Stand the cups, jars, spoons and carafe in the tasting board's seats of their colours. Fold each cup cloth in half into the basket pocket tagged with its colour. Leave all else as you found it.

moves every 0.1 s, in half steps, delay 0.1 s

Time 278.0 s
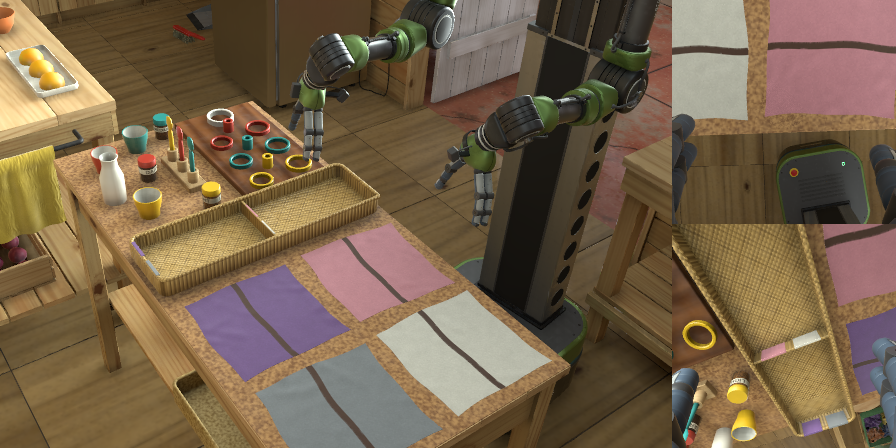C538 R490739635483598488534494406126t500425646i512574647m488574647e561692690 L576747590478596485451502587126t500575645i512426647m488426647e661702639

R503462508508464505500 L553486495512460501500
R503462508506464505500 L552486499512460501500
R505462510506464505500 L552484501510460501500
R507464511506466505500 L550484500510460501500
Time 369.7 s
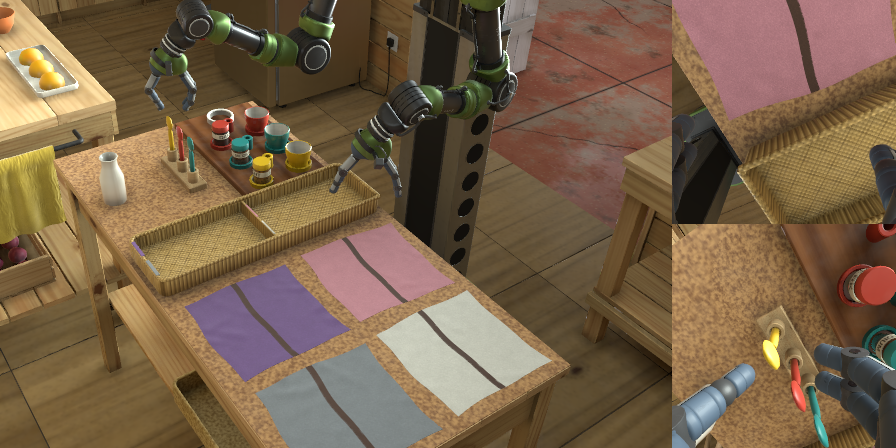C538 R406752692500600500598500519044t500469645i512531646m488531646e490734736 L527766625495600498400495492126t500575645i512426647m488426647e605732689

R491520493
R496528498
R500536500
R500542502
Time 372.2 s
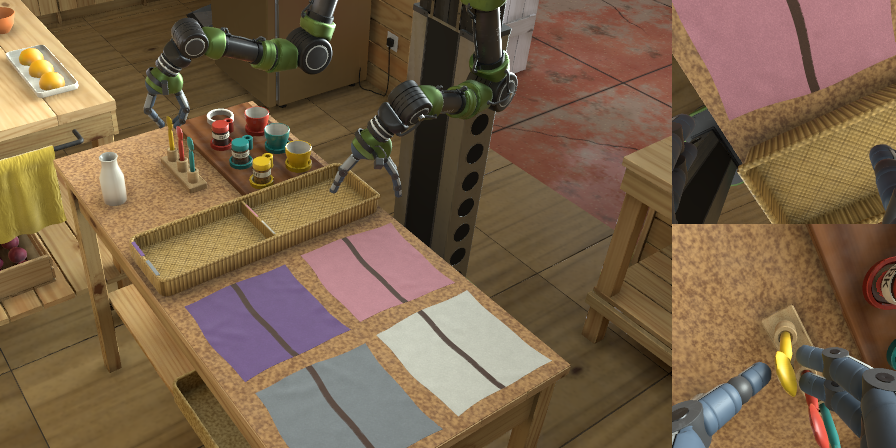C538 R404764690500600500598500522018t500482645i512517646m488518646e491734737 L528766625495600498400495492126t500575645i512426647m488426647e605732689

Rt500504500i500496500m500496500
Rt500504500i500496500m500496500
Rt500504500i500496500m500496500
Rt500504500i500496500m500496500
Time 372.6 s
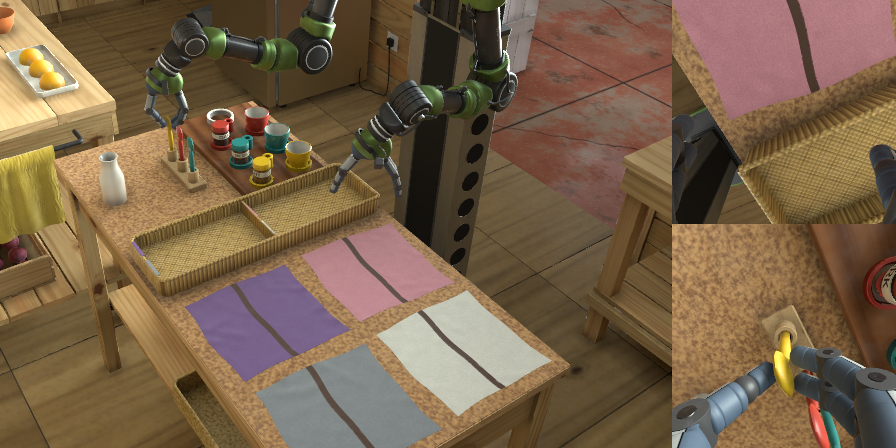C538 R404764690500600500598500522009t500487645i512512646m488513646e491734737 L528766625495600498400495492126t500575645i512426647m488426647e605732689

Rt500504500i500495500m500496500
Rt500499500i500495500m500496500
Rt500501499i500499499m500499499
Rt500505498i500497498m500498499
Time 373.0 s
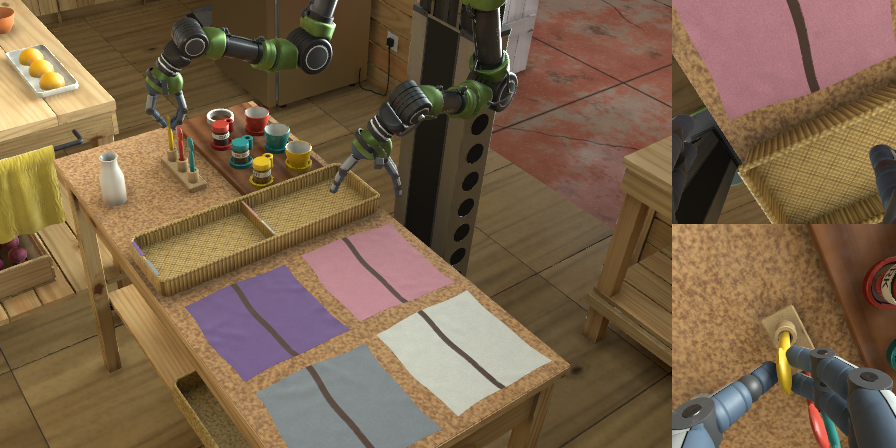C538 R404764690500600500598500522005t500488646i512509647m488510647e491734737 L528766625495600498400495492126t500575645i512426647m488426647e605732689

Rt500510496i500496497m500496498
Ri500495498
Ri500494498m500495498
hold
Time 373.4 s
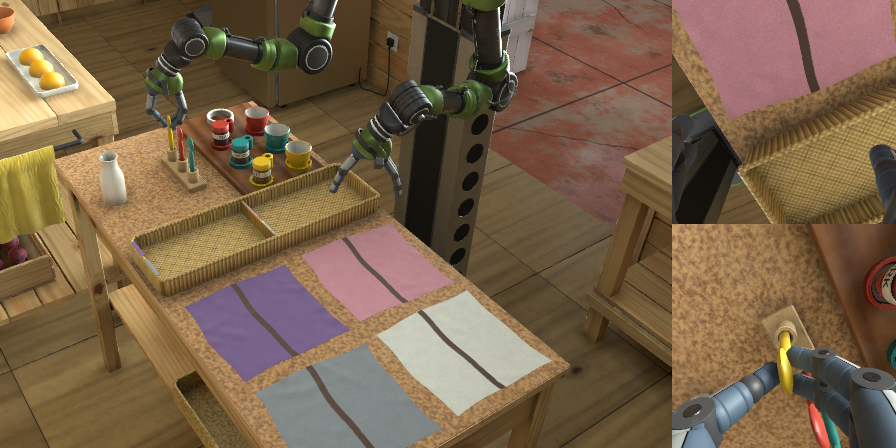C538 R404764690500600500598500522003t500490645i512510646m488510646e491734737 L528766625495600498400495492126t500575645i512426647m488426647e605732689

R502490502
R502482502
R502472502
R502466502
R502460500
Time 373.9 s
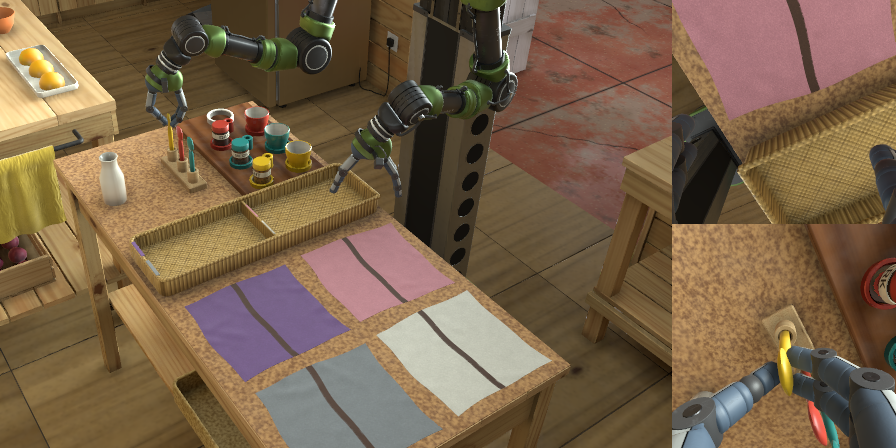C538 R404762690500600500598500522003t500490645i512510646m488510646e491734737 L528766625495600498400495492126t500575645i512426647m488426647e605732689

R500456500
R500454500
R502452502
R511448507
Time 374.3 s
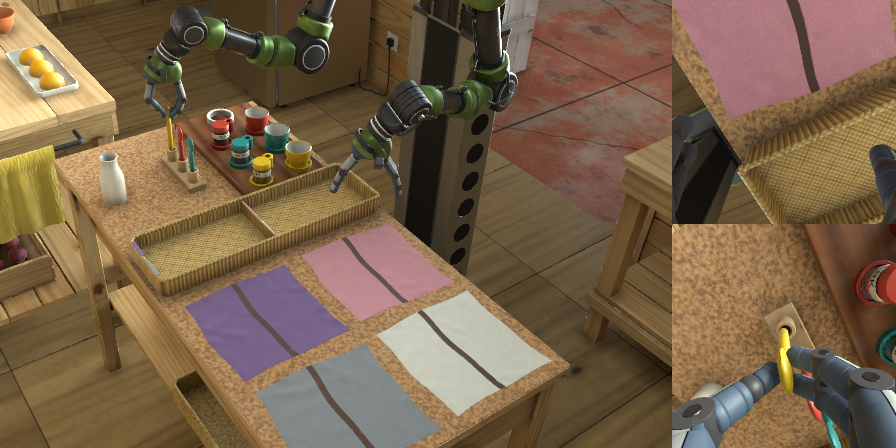C538 R403756690500600500598501522003t500490645i512510646m488510646e489733736 L528766625495600498400495492126t500575645i512426647m488426647e605732689

R521444508
R535446511
R547452510
R558466507502498500500
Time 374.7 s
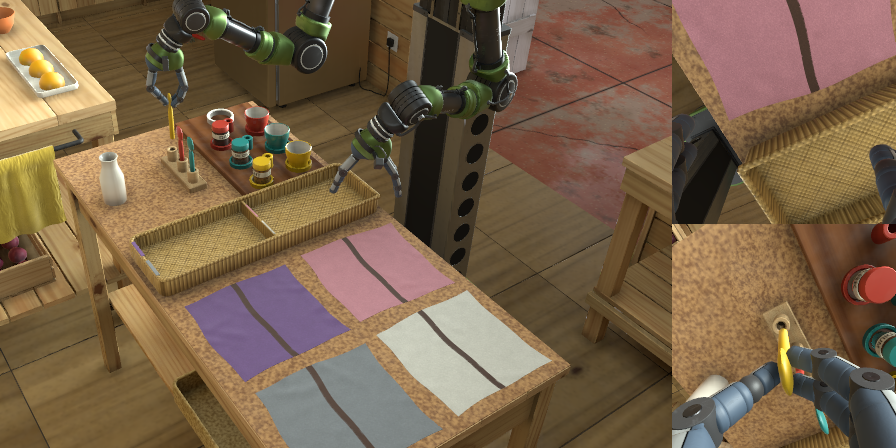C538 R406747691499600500598501522003t500490645i512510646m488510646e488733735 L527766625495600498400495492126t500575645i512426647m488426647e605732689

R564480502
R571490494
R577492489500496500500
R586494486
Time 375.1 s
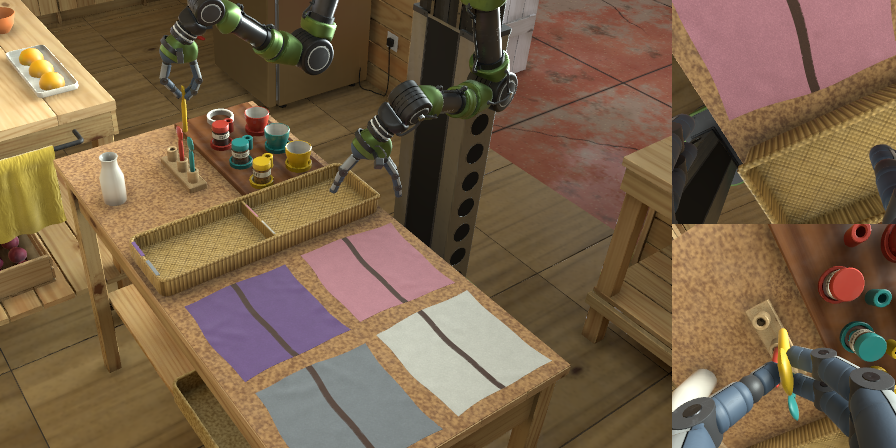C538 R415743691499600500597501523003t500490644i512510646m488510646e493735736 L528766625495600498400495492126t500575645i512426647m488426647e605732689

R588494482500496498500
R590496484500496498500
R590496486
R589498490t500506498i500493497m500494498
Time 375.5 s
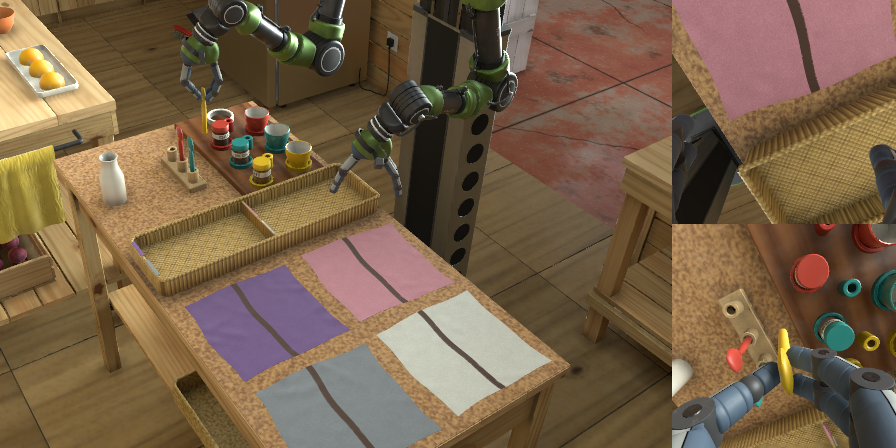C538 R429742688499600500597501525003t500490644i512510646m488510646e500737738 L528766625495600498400495492126t500575645i512426647m488426647e605732689

R587502492
R587504494
R587506496
R587508498
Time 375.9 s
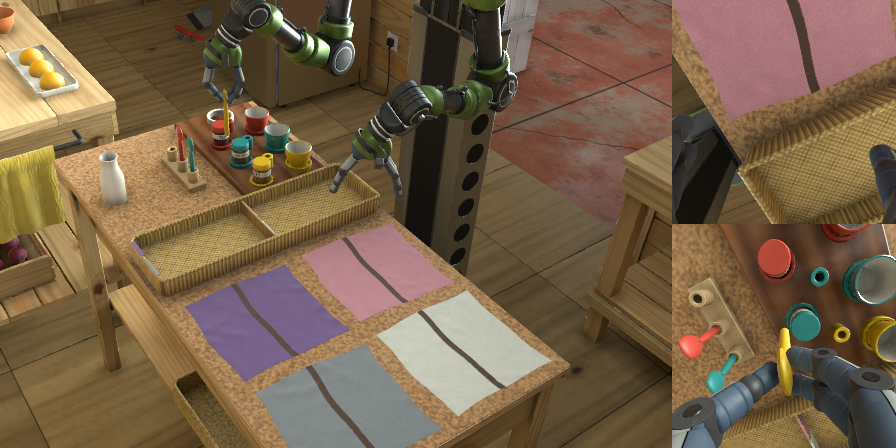C538 R443742686499600500597501525003t500490645i512510646m488510646e507738742 L528766625495600498400495492126t500575645i512426647m488426647e605732689

R584510500
R578512501
R570514500
R558514499
